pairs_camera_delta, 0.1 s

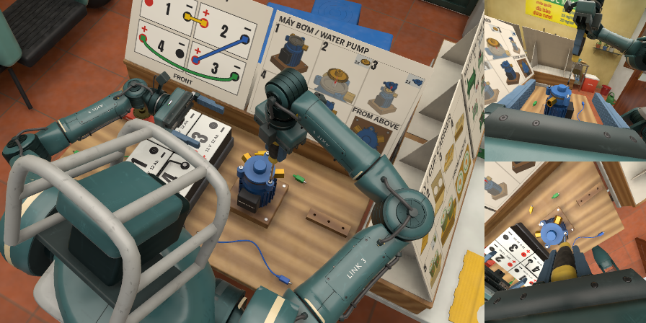R 74 -25 1014, -3 51 86, 63 67 -38, 29. L -85 -87 1130, 88 42 -22, -47 74 -48, 110. Base. Camera 1163, 3 -52 -85

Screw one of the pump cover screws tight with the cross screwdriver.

R: position x=+1 y=+0 z=+0 rotation rx=+0.7 ry=-11.9 rz=-19.6 grip=-29 | L: position x=+0 y=+0 z=+0
